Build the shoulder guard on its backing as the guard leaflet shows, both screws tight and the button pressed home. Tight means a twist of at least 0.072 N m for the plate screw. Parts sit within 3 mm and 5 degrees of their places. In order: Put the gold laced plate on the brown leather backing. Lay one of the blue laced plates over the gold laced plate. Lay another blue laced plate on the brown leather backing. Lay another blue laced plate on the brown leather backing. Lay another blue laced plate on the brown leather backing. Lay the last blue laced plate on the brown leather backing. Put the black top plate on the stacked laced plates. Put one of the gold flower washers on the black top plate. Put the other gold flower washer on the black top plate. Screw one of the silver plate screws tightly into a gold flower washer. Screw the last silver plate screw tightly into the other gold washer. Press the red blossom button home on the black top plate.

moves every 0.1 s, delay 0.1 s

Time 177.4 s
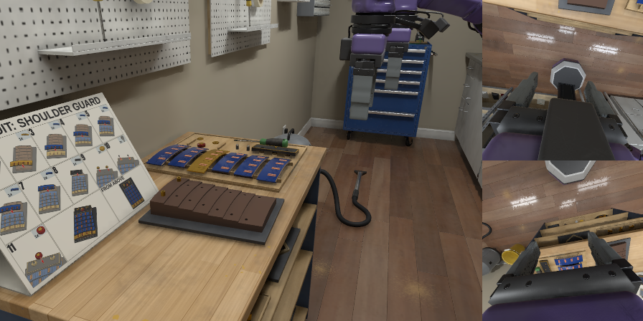C522 R594544488501600500462500407094e670504522 L556544419499600500537500593094e619488363

hold
B502500497
B505500489
B511500477
B517499465
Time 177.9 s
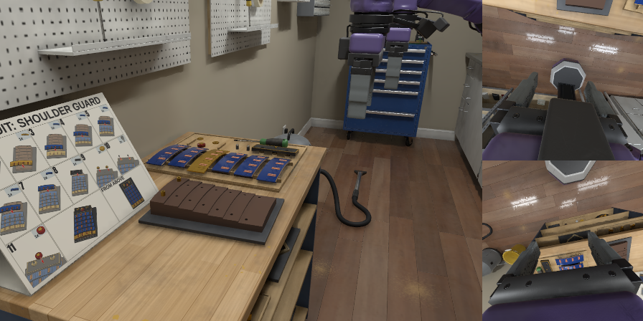C522 R595544489501600500461500408094e670504522 L556544421499600500539500592094e618488364

L499501503 B523499454
R500501503 L499501503 B528499445
B532498437
B535498429
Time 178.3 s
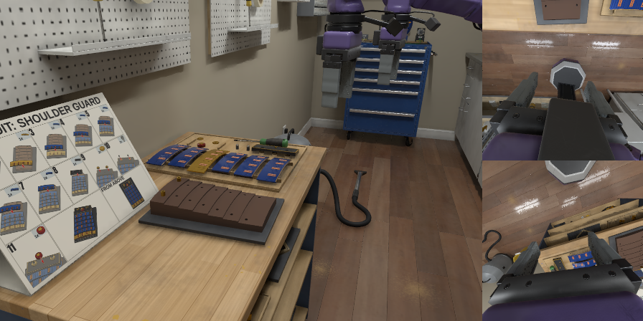C522 R597544505501600500449500414094e676504527 L549544443499600500551500586094e605488376

B538497423
L501500502 B540497420
B542497416
B542497417
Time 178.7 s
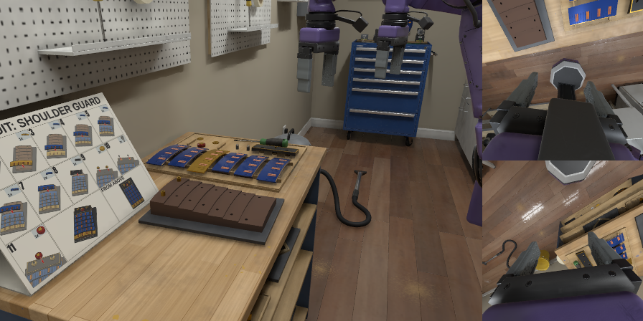C522 R606544529501600500431500428094e688504533 L546544479499600500568500573094e586488400

B542497416
B540497419
B538497423
B536497429
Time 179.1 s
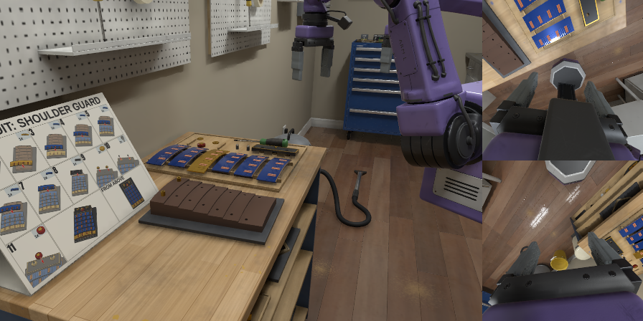C522 R621544552501600499416500446094e701504536 L551544517499600500584500555094e571488432

B532498437
L500499499 B527498447
L499499498 B522499457
B517499466
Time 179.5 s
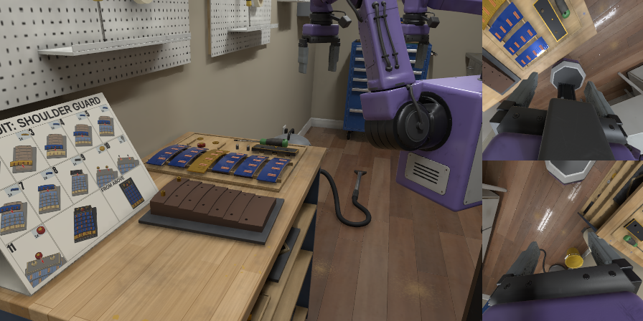C522 R636545566501600499408500461094e713504537 L560544545499600500592501540094e565488458

B512499478
R499499499 B506499488
R498499499 L499499498 B502499500
B500499508
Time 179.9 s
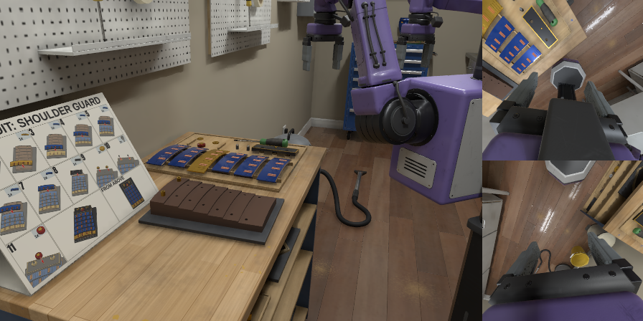C522 R640545571501600499406500466094e717504537 L564544553499600500594501535094e564488468

B501499515
B502499522
L499501501 B503500530
L499501500 B503500538
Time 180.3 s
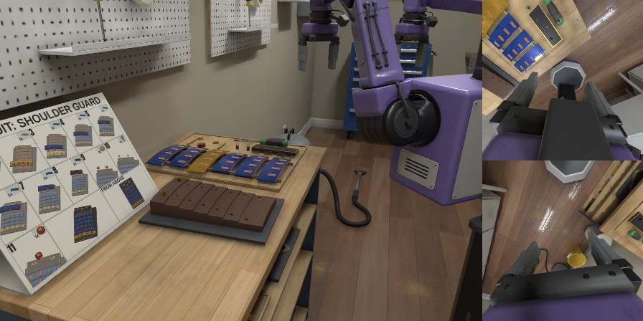C522 R634544570501600499408500462094e713504540 L559544549499600500592501539094e563488466

R499500499 B504500544
B505500550
R499500499 B506500556
B506500562
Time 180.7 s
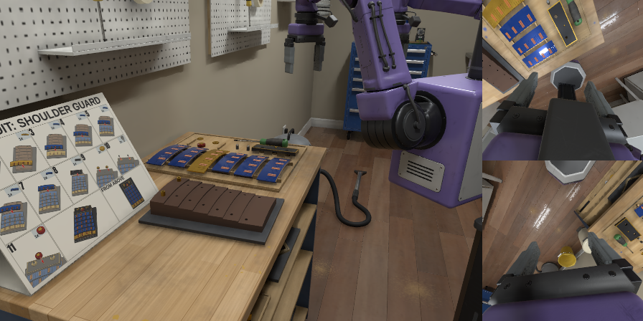C522 R619544570501600499413500450094e701504549 L546544539499600500586500550094e561488458

L499500500 B506500567
B507500572
R499499499 B507500577
B508500581
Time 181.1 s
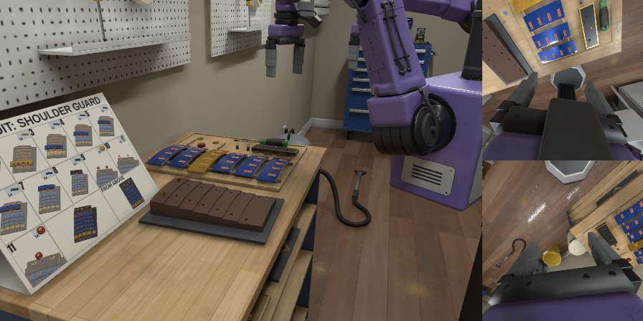C522 R596544565501600499424500435094e682504560 L531544521499600500575500566094e561488445

B508500584
L500500499 B509500587
B509500590
B509500591
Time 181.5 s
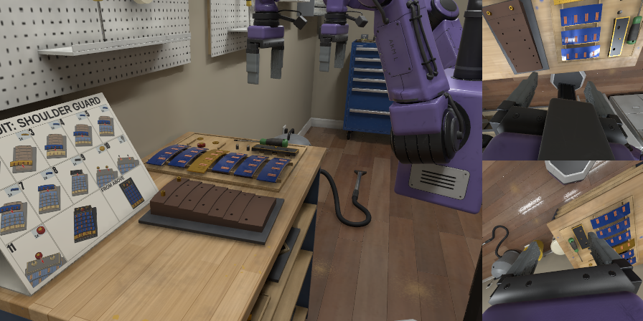C522 R569544554501600500442500419094e654504569 L516544496499600500558500582094e563488429

B509500593
B509500593
B509500593
B509500592
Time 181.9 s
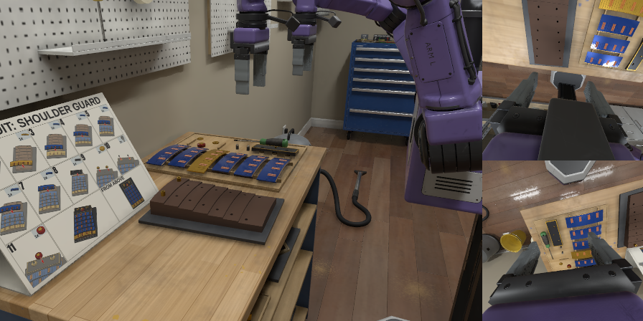C522 R544544535501600500464500407094e623504571 L508544466499600500535500594094e570488413

B509500592
B509500590
B509500587
B509500583
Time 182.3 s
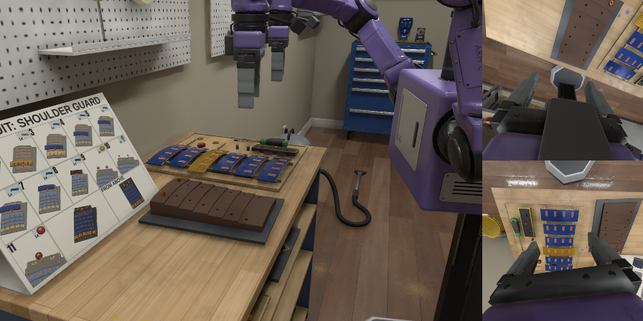C522 R525544511501600500488500401094e592504565 L507544435499600500511500599094e581488399

B508500580
B507500576
R501500500 B507500571
B507500565
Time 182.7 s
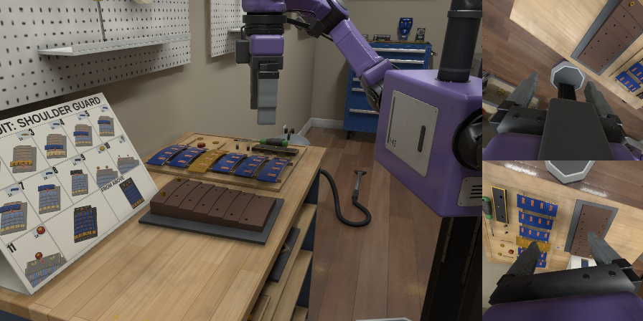C522 R514544487501600500510500400094e567504554 L513544408500600500489500599094e593488389

B506500560
B506500554
L500500501 B505500547
B504500540
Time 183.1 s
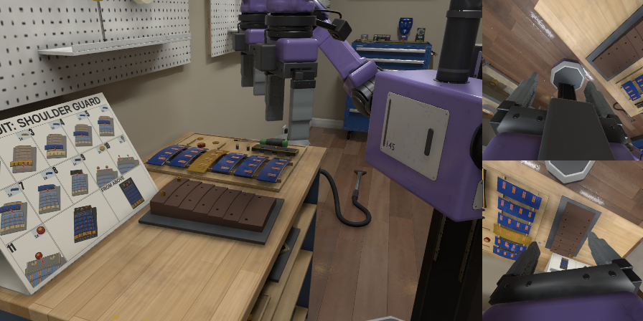C522 R509544468501600501526500403094e550504542 L520544390500600500474500596094e603488384

R500500501 B503499533
B503499525
R500500502 L500499501 B503499518
B502499511
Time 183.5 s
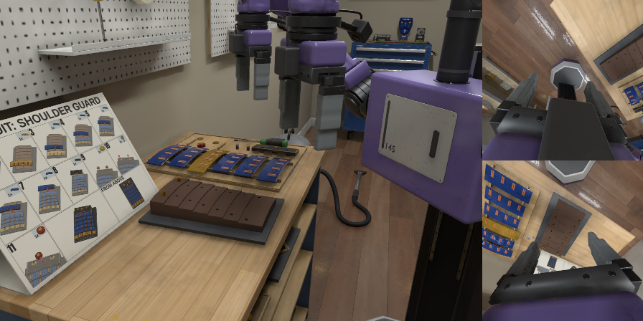C522 R508544457501600501534500406094e541504534 L526544381500600500465500594094e610488381

L499500501
hold
hold
hold
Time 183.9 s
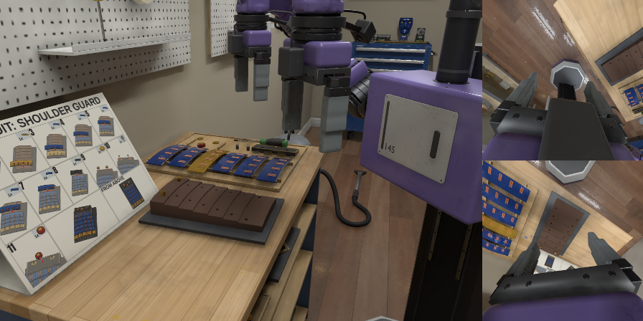C522 R507544455501600501536500407094e539504532 L527544379500600499464500593094e611488381

hold
R500500500
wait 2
B500500500
L500498500
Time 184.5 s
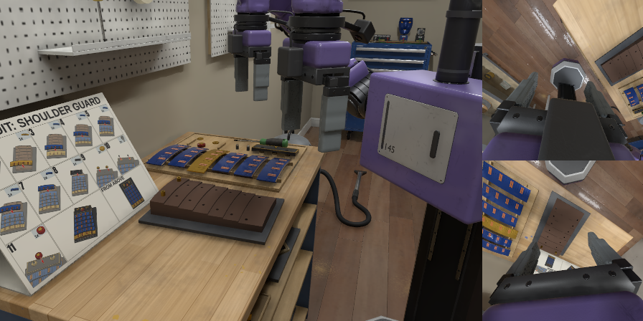C522 R507544456501600501535500406094e539504532 L526544379500600499464500593094e610488381

R500501500e498497501 L500495500e500495500
Re497494502 L500491500e500491500
Re496492503 L500488500e500486500
Re495490503 L500485500e500484500
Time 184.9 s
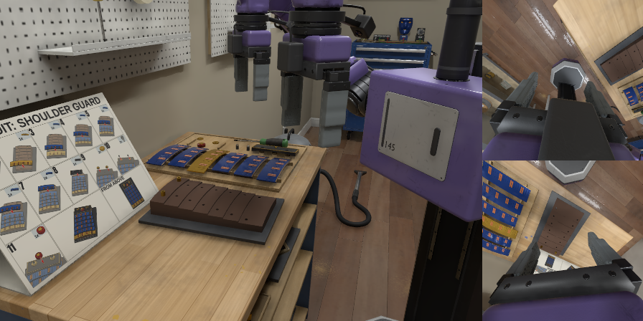C522 R507545456501600501535500406094e539504533 L526542379500600499464500593094e610486381

Re495489504 L500482500e500482500
Re494487504 L500479500e500479500
Re494486504 L500478500e500477500
Re494484504 L500476500e500475500
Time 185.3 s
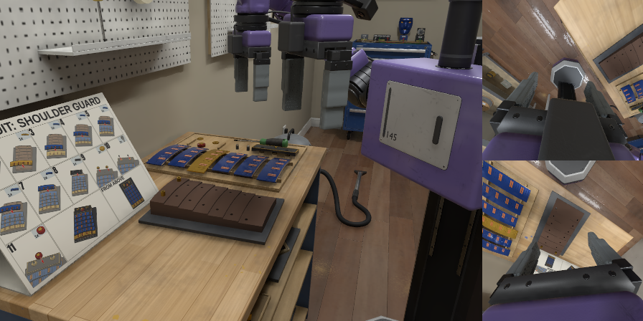C522 R507545456501600501535500406094e537500534 L526535379500600499464500593094e610480381

Re494484504 L501475500e500475500
Re494484504 L501474500e500475500
Re494484503 L500474500e500475500
Re494484503 L500474500e500475500
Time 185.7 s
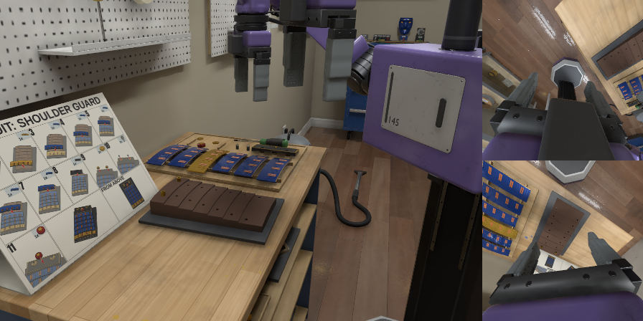C522 R507545456501600501535500406094e535494535 L526526379500600499464500593094e610471381

Re494484502 L500476500e500475500
Re494484502 L500477500e500475500
Re494486502 L500479500e500477500
R500499500e495488501 L500482500e500481500
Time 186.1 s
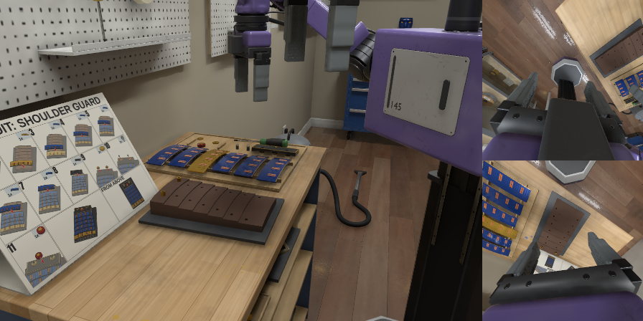C522 R507545456501600501535500406094e533488536 L526518379500600499464500593094e610462381

Re496490501 L500485500e500485500
Re498492500 L500488500e500488500
L500491500
L500495500
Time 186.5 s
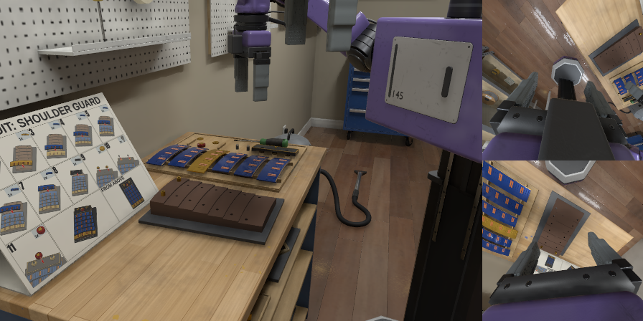C522 R507545456501600501535500406094e531484536 L526513379500600499464500593094e610456381

L500497500
hold
hold
hold
R499501503500503500500
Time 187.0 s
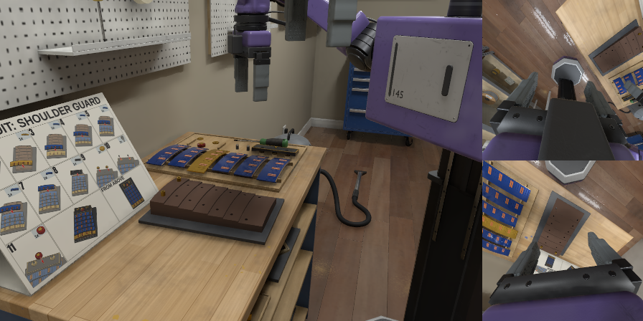C522 R507545456501600501535500406094e531484536 L526512379500600499464500593094e610456381

R498505507500507500500
R497510513500513500500
R496514517500517500500
R495516519500520500500
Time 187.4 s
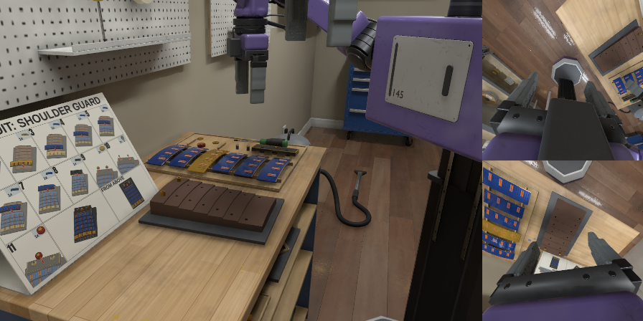C522 R506547459501600501526500403094e531485538 L526512379500600499464500593094e610456381

R494517519500520500500
R494517519500520500500
R494516519500520500500
R495516519500520500500
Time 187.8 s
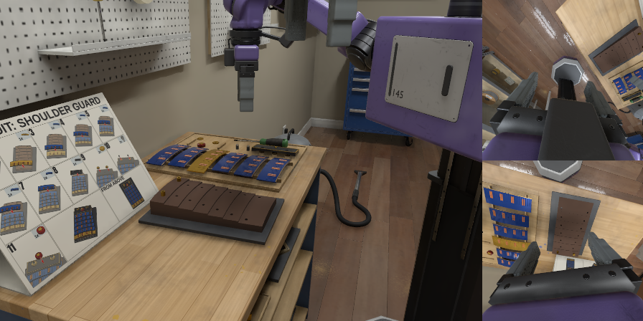C522 R504553465501600500501500400094e532488544 L526512379500600499464500593094e610456381

R494515519500520500500
R494516520500520500500
R493515519500520500500
R494515518501518500500
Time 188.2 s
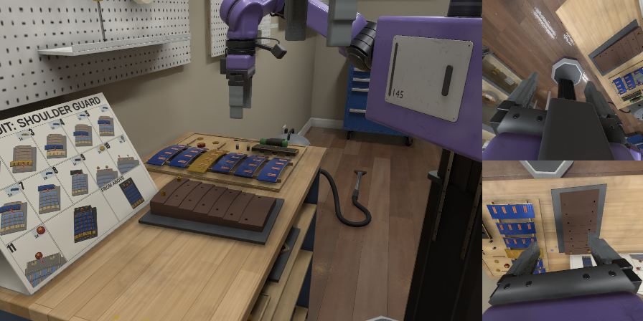C522 R502559472501600500476500403094e533492549 L526512379500600499464500593094e610456381

R495513515501516500500
R496511512501512500500
R497507508500509500500
R498504505500505500500
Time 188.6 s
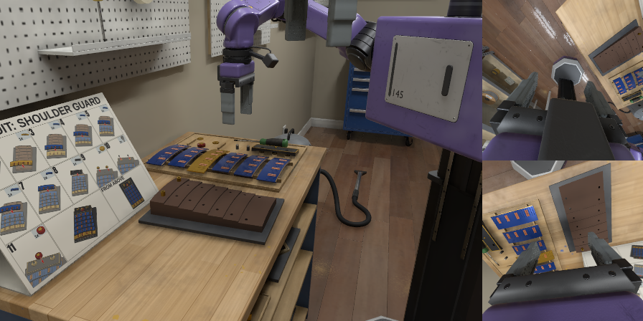C522 R500563478501600500459501409094e534496553 L526512379500600499464500593094e610456381

hold
hold
hold
R499502503500503500500
R496504508500507501500
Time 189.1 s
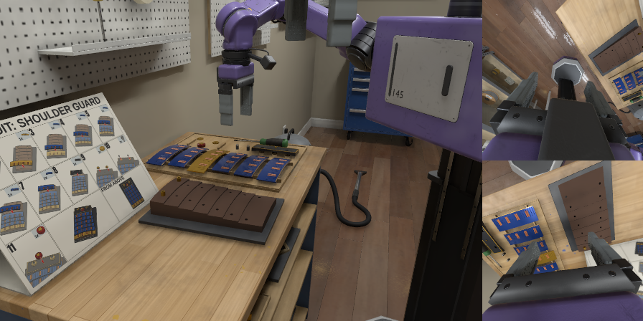C522 R500564479501600500456501410094e534496554 L526512379500600499464500593094e610456381

R493508515500513501500
R491510520500517500500
R490512523500519500500
R490513524500520500500
